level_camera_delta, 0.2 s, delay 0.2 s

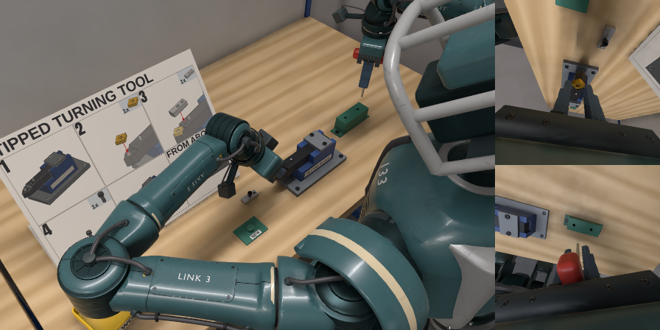R 271 626 836, 0 100 0, 33 0 94, 17. L 59 690 621, 42 82 38, -67 0 74, 22. Base. Camera 785, 0 74 67, 100 -1 0

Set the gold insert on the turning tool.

R500499500500500500483 L512507519501499500478
